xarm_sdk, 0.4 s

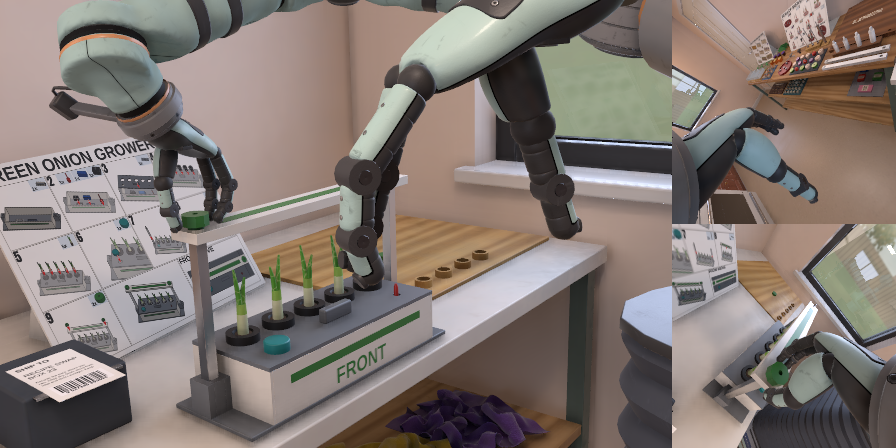R 463 -410 234, 1 0 -100, -88 -47 0, 39, tips 12 14 104, 20 65 105, 5 65 105. L 458 115 334, 0 0 -100, -100 0 0, 81, tips 13 10 103, 18 -89 104, 3 -90 105. Base. Camera 628 387 421, -37 -90 -25, -92 39 -5
right.set_servo_cartesian([462.9, -409.8, 233.5, -179.7, -0.1, -62.2])
right.set_gripper_position(406)
right.move_thumb(11.7, 14.0, 103.8)
right.move_index(20.2, 64.9, 105.4)
right.move_middle(4.9, 65.4, 104.9)
left.set_servo_cartesian([457.6, 115.1, 334.2, 179.9, 0.0, -90.0])
left.set_gripper_position(850)
left.move_thumb(12.7, 10.3, 103.3)
left.move_index(17.8, -89.0, 104.3)
left.move_middle(3.5, -89.5, 105.2)
base.move(0.0, 0.0, 0.0)

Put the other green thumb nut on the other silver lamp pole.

right.set_servo_cartesian([463.0, -409.5, 250.2, -179.7, -0.1, -62.2])
right.set_gripper_position(400)
right.move_thumb(12.7, 14.0, 104.8)
right.move_index(20.3, 65.4, 104.7)
right.move_middle(4.9, 65.3, 105.0)
left.set_servo_cartesian([457.7, 115.1, 334.1, 179.9, 0.0, -90.0])
base.move(-0.1, 0.1, 0.0)
